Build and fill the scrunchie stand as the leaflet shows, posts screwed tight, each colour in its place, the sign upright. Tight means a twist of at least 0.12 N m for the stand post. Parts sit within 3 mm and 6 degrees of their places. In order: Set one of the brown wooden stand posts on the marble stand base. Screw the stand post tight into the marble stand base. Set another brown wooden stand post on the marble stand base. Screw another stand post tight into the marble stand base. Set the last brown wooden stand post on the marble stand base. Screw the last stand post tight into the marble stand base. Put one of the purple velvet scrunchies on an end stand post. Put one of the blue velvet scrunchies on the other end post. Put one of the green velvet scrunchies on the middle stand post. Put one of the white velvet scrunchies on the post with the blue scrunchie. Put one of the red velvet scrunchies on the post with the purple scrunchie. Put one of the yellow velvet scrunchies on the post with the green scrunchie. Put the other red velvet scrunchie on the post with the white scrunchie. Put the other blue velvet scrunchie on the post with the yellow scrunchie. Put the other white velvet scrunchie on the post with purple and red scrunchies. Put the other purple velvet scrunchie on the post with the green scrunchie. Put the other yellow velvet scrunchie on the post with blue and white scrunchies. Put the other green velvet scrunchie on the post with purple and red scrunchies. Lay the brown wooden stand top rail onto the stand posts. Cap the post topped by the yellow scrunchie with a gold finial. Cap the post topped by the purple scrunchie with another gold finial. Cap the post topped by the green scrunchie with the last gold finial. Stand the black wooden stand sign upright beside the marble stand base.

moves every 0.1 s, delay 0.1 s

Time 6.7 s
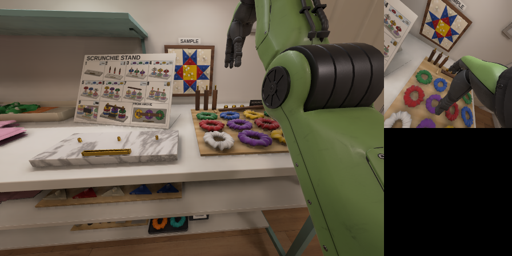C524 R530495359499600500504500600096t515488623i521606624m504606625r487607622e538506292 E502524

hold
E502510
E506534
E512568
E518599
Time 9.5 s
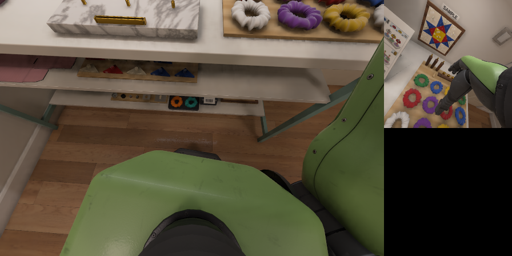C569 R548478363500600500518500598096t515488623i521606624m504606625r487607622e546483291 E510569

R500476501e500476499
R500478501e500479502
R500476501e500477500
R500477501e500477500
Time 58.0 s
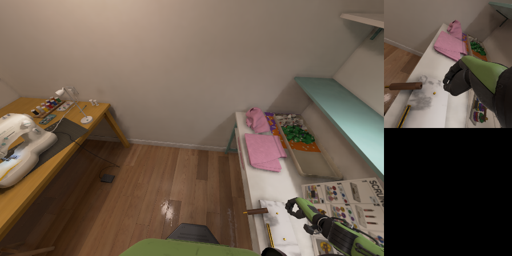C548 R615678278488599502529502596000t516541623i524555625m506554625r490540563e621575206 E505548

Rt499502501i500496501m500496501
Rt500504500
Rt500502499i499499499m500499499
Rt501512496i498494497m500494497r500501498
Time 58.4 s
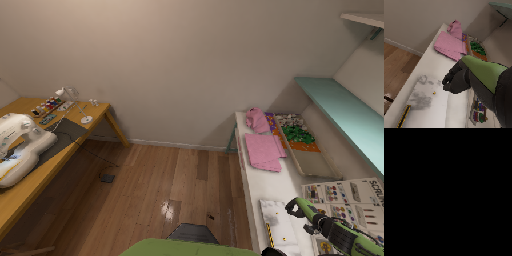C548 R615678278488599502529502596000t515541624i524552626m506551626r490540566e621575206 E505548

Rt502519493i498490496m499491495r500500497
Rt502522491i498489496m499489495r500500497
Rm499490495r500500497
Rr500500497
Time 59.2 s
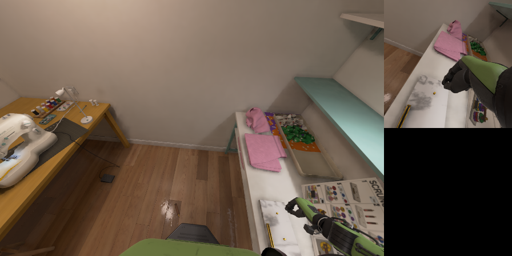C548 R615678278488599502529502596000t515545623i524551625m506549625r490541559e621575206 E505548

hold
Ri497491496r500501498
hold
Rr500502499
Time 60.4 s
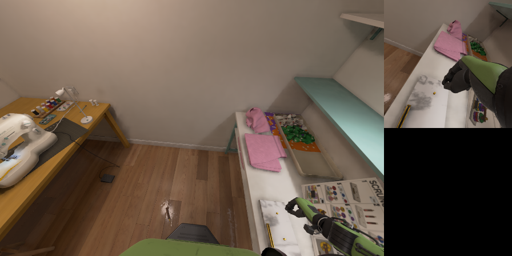C548 R615678278488599502529502596000t515545623i524551625m506549625r490543556e621575206 E505548

hold
hold
hold
hold
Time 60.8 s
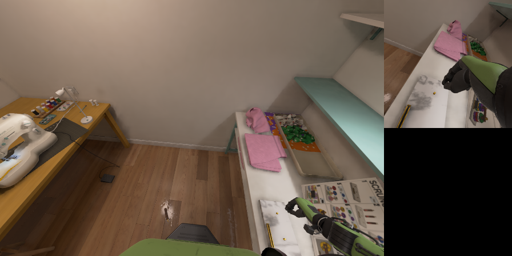C548 R615678278488599502529502596000t515545623i524551625m506549625r490543556e621575206 E505548

hold
hold
hold
hold
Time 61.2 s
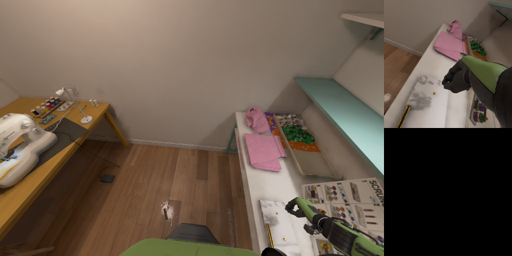C548 R615678278488599502529502596000t515545623i524551625m506549625r490543556e621575206 E505548

hold
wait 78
Rm500492495
Rt501512495i499498499m500494496
Rt500492502i502515503m500508501r500494509
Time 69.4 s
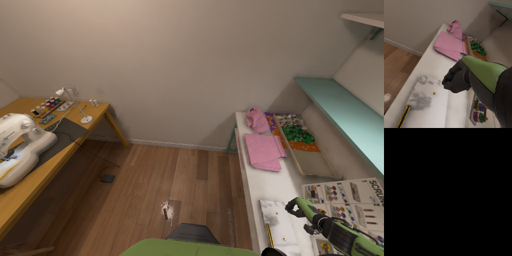C548 R615678278488599502529502596000t516545624i524551625m507549625r490543556e621575206 E505548

Rt498464504i501537503m500530505r499499539
Rt497453502i499548500m498550502r497535564
Rt500453498i496538497m498546500r497565555
Rt501471495i496521495r498564528
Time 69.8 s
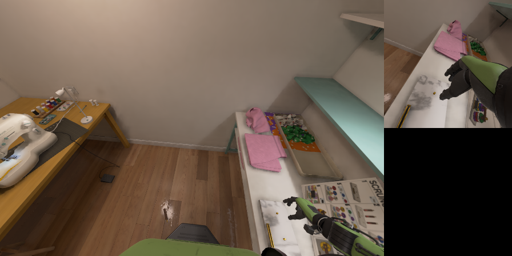C548 R615678278488599502529502596077t514503627i524597627m505594628r488568619e621575206 E505548

Rt501484496i497508497m499512497r500537503
Rm499505498r500514498
hold
B499500500
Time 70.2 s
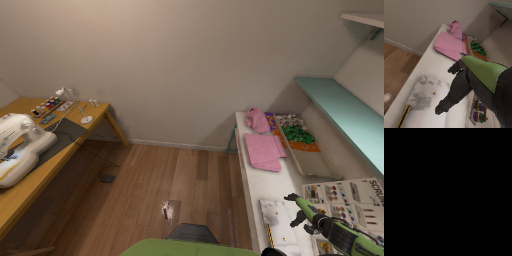C548 R615678278488599502529502596096t515488623i521601626m504606625r487606622e621575206 E505548

B492500500
B479500500
B464500500
B451500499
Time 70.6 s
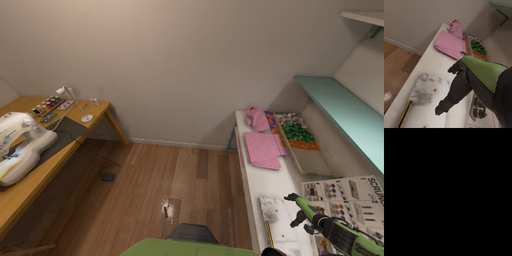C548 R615678277488599501529502596096t515488623i521601626m504606625r487607622e621575204 E505548

B443500499
B441500500
B444500500
B451500500
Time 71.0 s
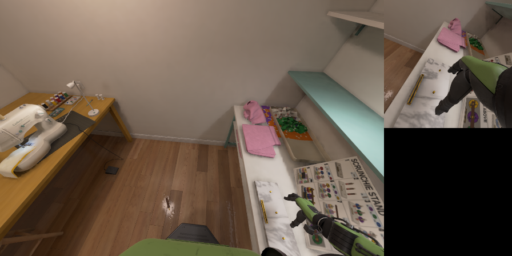C548 R615678278488599502529501596096t515488623i521601626m504606625r487607622e621575207 E505548

B462500500
B477500500
B491500500
B499500503
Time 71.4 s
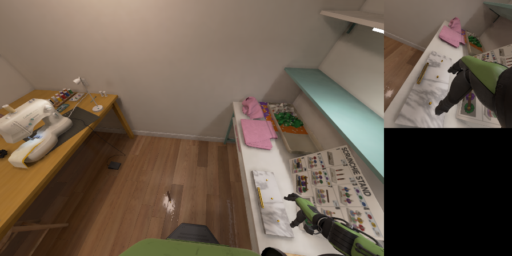C548 R616678279488599503529501596096t515488623i521601626m504606625r487607622e621575208 E505548

B501500509
B501500517
B501500523
R499499499 B501500528
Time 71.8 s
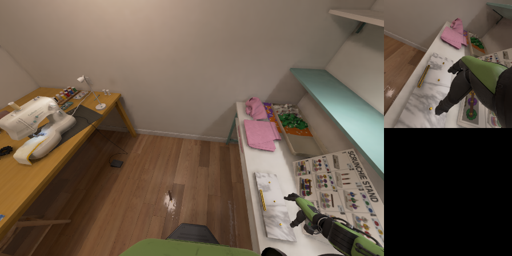C548 R615678278488599502529501596096t515488623i521601626m504606625r487607622e621575206 E505548

B501500534
B502500540
R500499501 B502500546
B502500550
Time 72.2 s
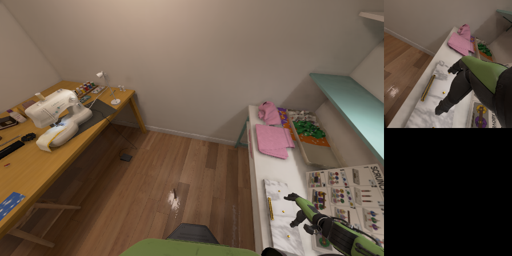C548 R615678278488599502529502596096t515488623i521601626m504606625r487607622e621575206 E505548

B502500555
B502500559
B502500565
B502500569
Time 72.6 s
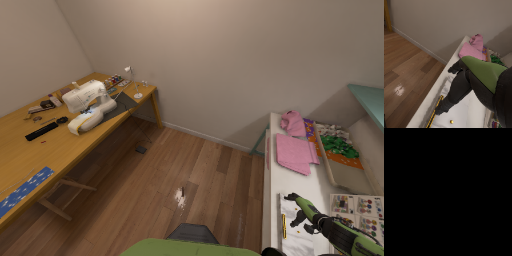C548 R615678278488599502529502596096t515488623i521601626m504606625r487607622e621575206 E505548

B503500572
R499499500 B503500575
B503500578
B502500581
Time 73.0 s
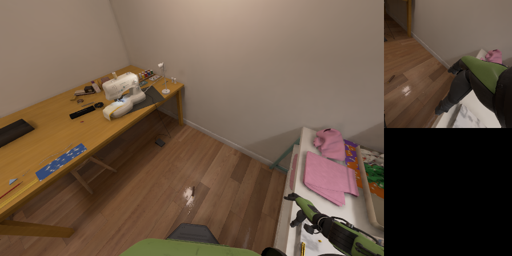C548 R615678278488599502529502596096t515488623i521601626m504606625r487607622e621575206 E505548

R499500500 B503500583
B503500585
B503500587
B503500588
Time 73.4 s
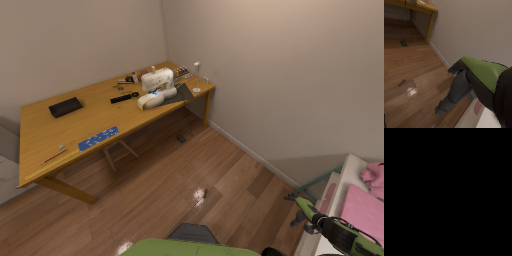C548 R615678278488599502529502596096t515488623i521601626m504606625r487607622e621575206 E505548

B503500588
B503500588
B503500588
B503500587
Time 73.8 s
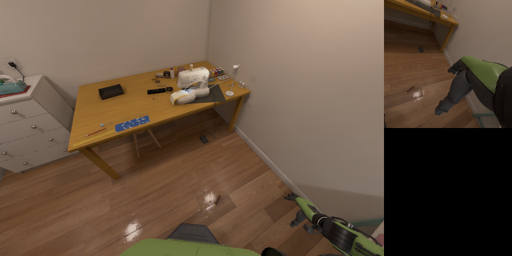C548 R615678278488599502529502596096t515488623i521601626m504606625r487607622e621575206 E505548

B503500585
B503500584
B503500582
B503500579
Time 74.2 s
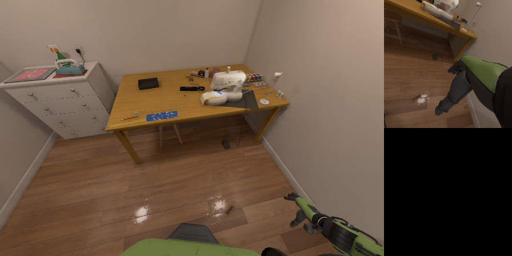C548 R615678278488599502529502596096t515488623i521601626m504606625r487607622e621575206 E505548

B503500576
B503500572
B503500569
B502500565
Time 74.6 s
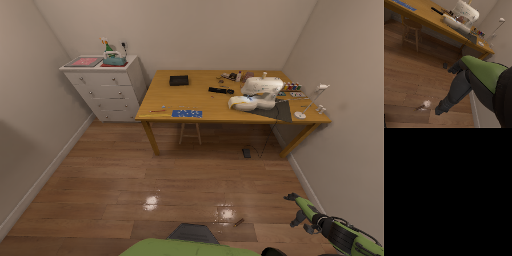C548 R615678278488599502529502596096t515488623i521602626m504606625r487607622e621575206 E505548

B502500560
B502500555
B502500550
B502500545
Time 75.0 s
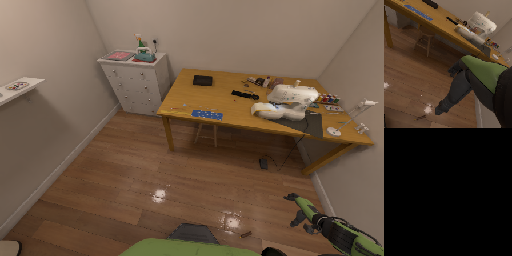C548 R615678278488599502529502596096t515488623i521602625m504606625r487607622e621575206 E505548

B502500540
R500500499 B501500534
B501500528
B501500522
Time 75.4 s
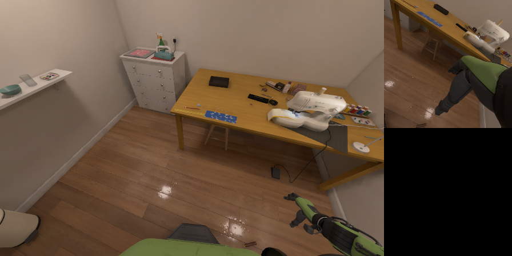C548 R615678278488599502529502596096t515488623i521602625m504606625r487607622e621575206 E505548

B501500516
R501500500 B500500510
hold
hold
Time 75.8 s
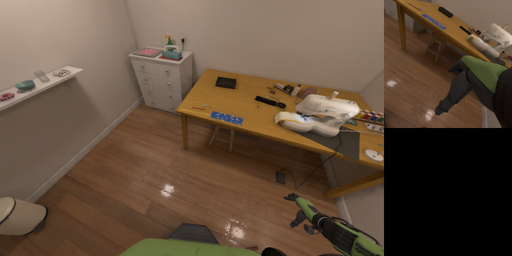C548 R616678278488599502529502596096t515488623i521602625m504606625r487607622e621575206 E505548

hold
B500500500
hold
hold
hold
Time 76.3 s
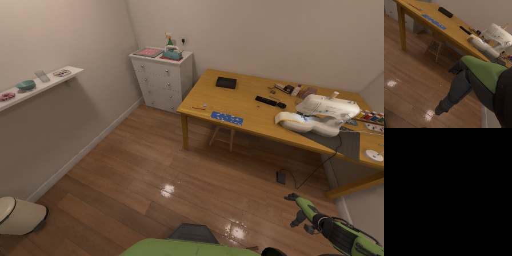C548 R616678278488599502529502596096t515488623i521602625m504606625r487607622e621575206 E505548

hold
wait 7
R502503496500498500500t500510502i500498500m500495500r500496500
R505507490499496499500t500518502i500490500m500487500r500488500
R510513479499493498500m500487500r500488500
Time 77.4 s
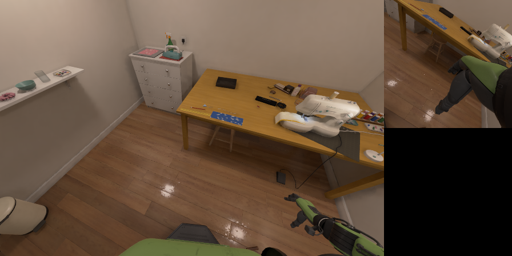C548 R617680276488599501526502597089t515496624i521598627m504601625r487602622e621575205 E505548

R514518470499490497500t500507500m500487500r500488500
R516520463500488497500t500503500m500495500r500495500
R515518461500488497500i500496500m500496501r500495500
R513516460500489497500t500508500i500497500m501500500r500497500
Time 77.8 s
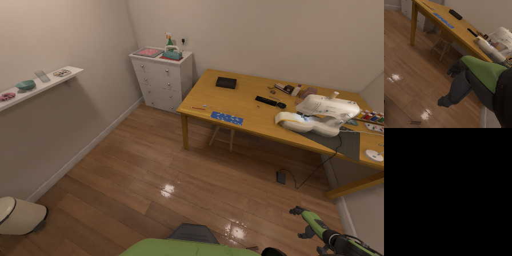C548 R623687262493600499510501599071t515505625i521591625m504590625r487591622e617579199 E505548

R511515460500489496500t500501500m500498500
R509514459501489496500t500505500i500498500m500498500
R507511460501490496500t500497500i500499500m500499500
R505507469501493497500
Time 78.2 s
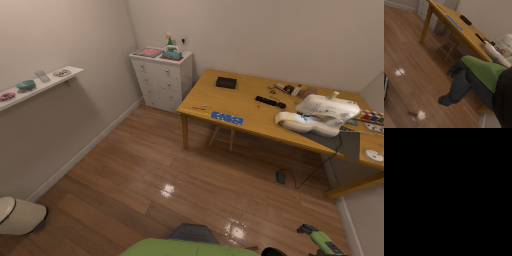C548 R627693244498600500494500600064t515509625i521588625m504588625r487589622e613582193 E505548

R502504480500495498500
R500501491
R500500498
R500500500500500500500
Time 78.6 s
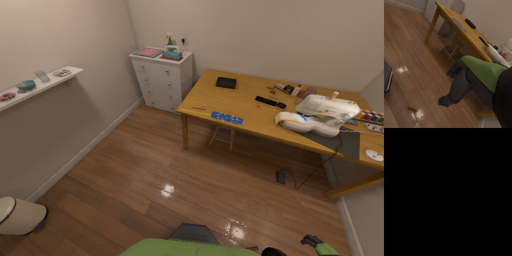C548 R628694239500600500490500599067t515506625i521588625m504588625r487589622e612583191 E505548

R500500500
hold
hold
R500501501
R500504501e500505500
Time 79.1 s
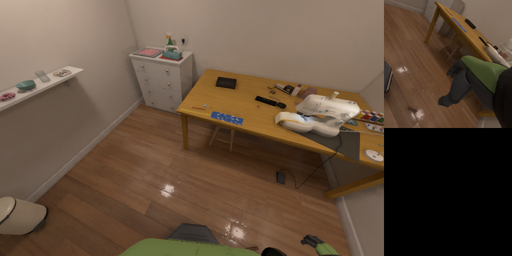C548 R628694239500600500490500599067t515506625i521588625m504588625r487589622e612583191 E505548

R500508500e500508500
R500512500e500512500
R500515500e500515500
R500518500e500518500
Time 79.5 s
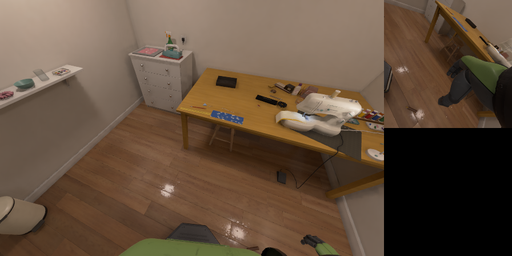C548 R628694239500600500490500599067t515506625i521588625m504588625r487589622e612583191 E505548

R500521500e499521500
R500524500e499524499
R500526500e497526498
R500529500e495529497
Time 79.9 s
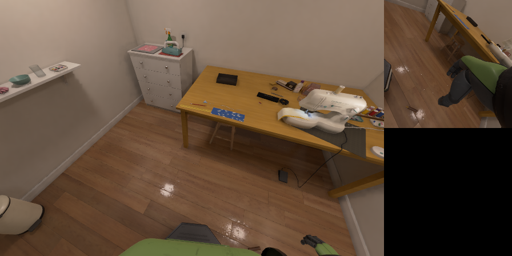C548 R628695239500600500490500599067t515506625i521588625m504588625r487589622e611583190 E505548

R500527501e497527498
R500525501e498525499
R501524501e500522500
R501525500e499524499
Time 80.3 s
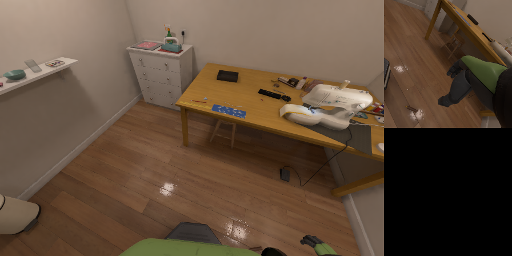C548 R628695239501600501490499600067t515506625i521588625m504588625r487589622e611584190 E505548

R500524501e499523500
R500524501e500523500
R500524501e500523500
R501525500e499523499
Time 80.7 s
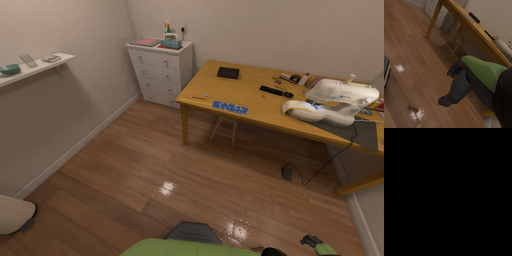C548 R628695239501600501490499600067t515506625i521588625m504588625r487589622e611584190 E505548

R500525500e499524499
R500525501e499524499
R500525501e499524499
R501525501e499524499
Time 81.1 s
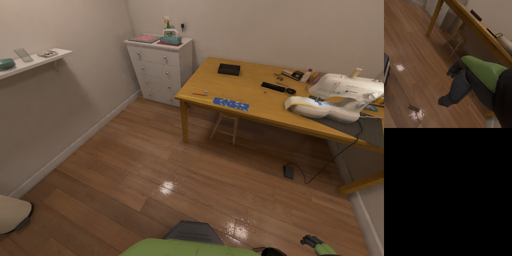C548 R628696239501600501490499600067t515506625i521588625m504588625r487589622e611584190 E505548

R501524501e500523500
R501524501e500523500
R500525500e499523499
R500525500e499524499
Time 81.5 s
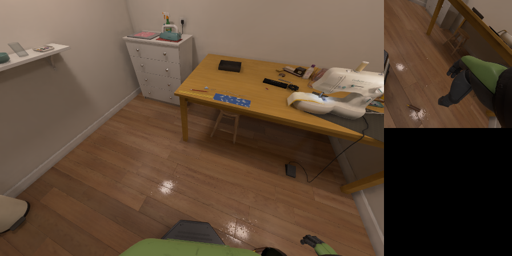C548 R628696239501600501490499600067t515506625i521588625m504588625r487589622e611584190 E505548

R500525501e499524499
R501525501e499524500
R501525501e499524499
R500524500e500523500
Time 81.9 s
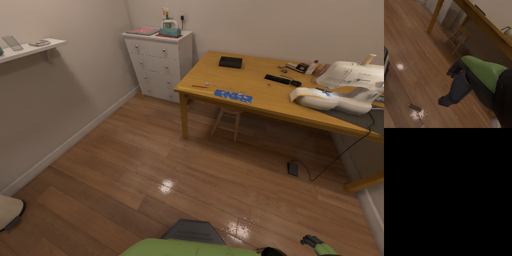C548 R628696239501600501491499600067t515506625i521588625m504588625r487589622e611584190 E505548

R500524500e500522500
R500525501e499524500
R501526501e499524499
R501524501e500523500
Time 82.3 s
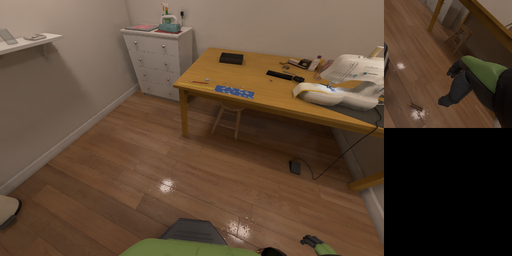C548 R628696239501600501491499600067t515506625i521588625m504588625r487589622e611584190 E505548

R501524500e500523500
R500524500e500523500
R500525500e499524499
R500524501e499523500
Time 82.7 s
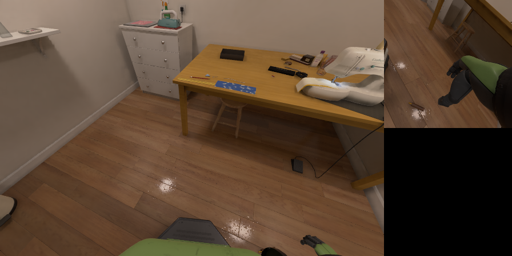C548 R628695239501600501490499600067t515506625i521588625m504588625r487589622e611584190 E505548

R500525501e499523500
R501523501e500522500
R501521500e502520501
R500518500e503517502
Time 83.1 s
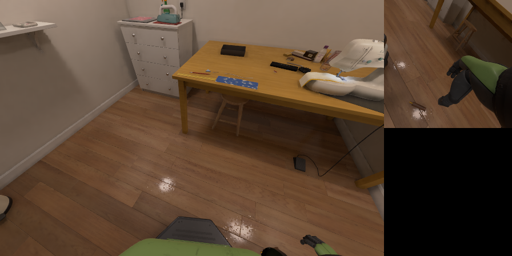C548 R628695239500600501490499600067t515506625i521588625m504588625r487589622e611583190 E505548

R500514500e502514501
R500510500e501510500
R500506500
R499503500
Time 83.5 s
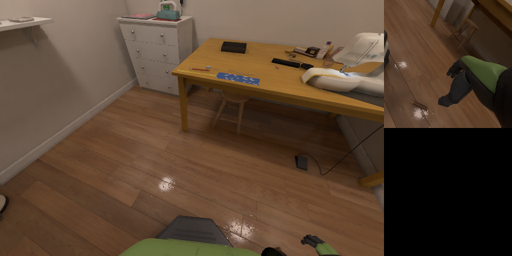C548 R628694239500600500490500599067t515506625i521588625m504588625r487589622e612583191 E505548

hold
hold
R501500500500501500500
R503501500500502501500
R504501499
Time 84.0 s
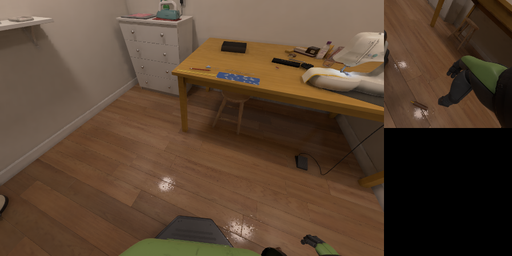C548 R629695239499600500491500600067t515506625i521588625m504588625r487589622e612583191 E505548

R503501499500502500500
hold
hold
R500500500
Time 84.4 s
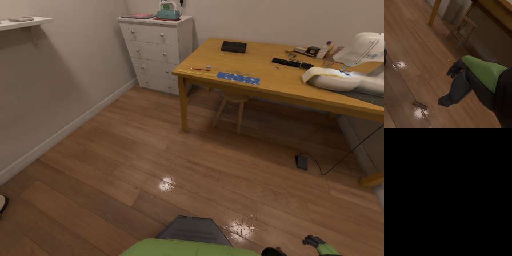C548 R630695239499600500493500600067t515506625i521588625m504588625r487589622e611584191 E505548

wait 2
R500502500
R500505500e500506500
R500510500e500510500
R500514500e500514500
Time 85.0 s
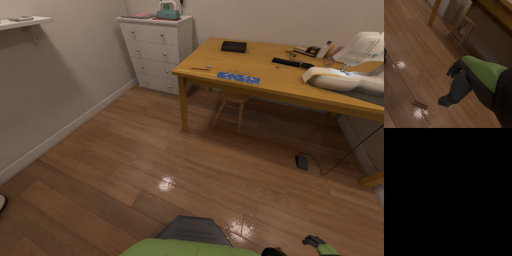C548 R630695239499600500493500600067t515506625i521588625m504588625r487589622e611584191 E505548

R500517500e501517500
R500520500e499520500
R500524500e498524499
R500528500e496527498
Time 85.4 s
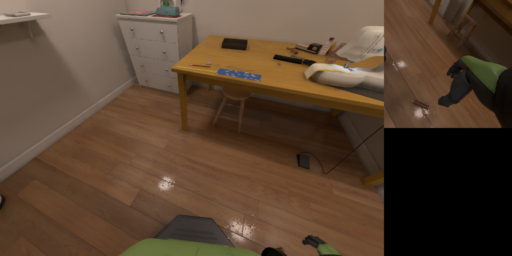C548 R630695239500600500493500600067t515506625i521588625m504588625r487589622e611585190 E505548

R500528500e497527498
R500526501e498525499
R501525501e499524500
R501524501e500523500
